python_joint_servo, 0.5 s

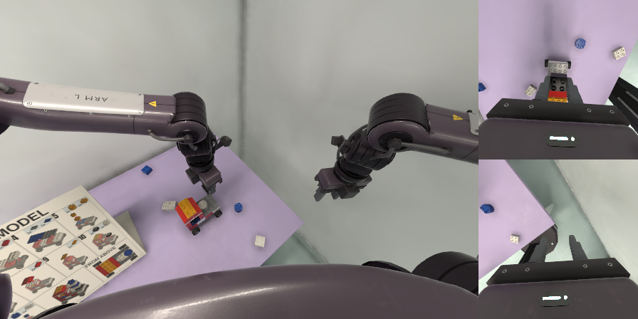R joints 129 77 -128 137 -83 5 -32, 323 -291 189, 0 0 -100, 0 -100 0, 43. L joints 109 22 -113 111 -69 11 -60, 408 56 167, -1 0 -100, -84 -54 1, 31. Torso joints 721. Base. Camera 128 -11 664, 60 -7 -80, -12 -99 0
right.servo_j([2.243, 1.340, -2.241, 2.396, -1.457, 0.083, -0.565])
right.gripper.move(0.043)
left.servo_j([1.898, 0.391, -1.971, 1.942, -1.209, 0.192, -1.050])
left.gripper.move(0.031)
torso.move(0.721)
base.move(0.000, 0.000, 0.000)

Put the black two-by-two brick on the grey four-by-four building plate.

right.servo_j([1.981, 0.880, -2.200, 2.373, -1.174, -0.034, 0.006])
right.gripper.move(0.048)
left.servo_j([1.877, 0.384, -1.983, 1.941, -1.195, 0.164, -1.045])
left.gripper.move(0.017)
base.move(0.000, 0.000, -0.001)
